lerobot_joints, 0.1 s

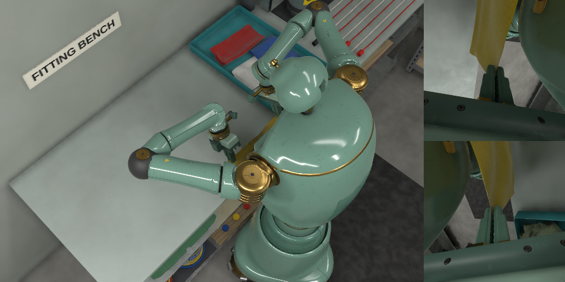R joints 104 39 -103 136 139 -94 31, 278 -130 936, -45 0 -89, 89 -1 -45, 2. L joints 103 38 -102 135 138 -95 30, 279 127 933, -45 0 -89, -89 2 45, 2. Torso joints 287. Base. Camera -161 704 2330, 34 -36 -87, -72 -69 1
{"right_j1.pos": 103.9, "right_j2.pos": 39.1, "right_j3.pos": -102.7, "right_j4.pos": 135.7, "right_j5.pos": 138.7, "right_j6.pos": -93.9, "right_j7.pos": 30.8, "right_grip.pos": 2, "left_j1.pos": 102.9, "left_j2.pos": 38.1, "left_j3.pos": -102.1, "left_j4.pos": 135.0, "left_j5.pos": 138.3, "left_j6.pos": -94.5, "left_j7.pos": 30.1, "left_grip.pos": 2, "t1.pos": 286.8, "forward.pos": 0.0, "left.pos": 0.0, "turn_left.pos": 0.0}

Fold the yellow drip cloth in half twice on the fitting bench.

{"right_j1.pos": 101.4, "right_j2.pos": 38.4, "right_j3.pos": -103.9, "right_j4.pos": 139.3, "right_j5.pos": 137.0, "right_j6.pos": -91.0, "right_j7.pos": 33.2, "right_grip.pos": 4, "left_j1.pos": 100.2, "left_j2.pos": 37.8, "left_j3.pos": -103.1, "left_j4.pos": 138.6, "left_j5.pos": 136.8, "left_j6.pos": -91.6, "left_j7.pos": 32.2, "left_grip.pos": 4, "t1.pos": 286.8, "forward.pos": 0.0, "left.pos": 0.1, "turn_left.pos": 0.0}
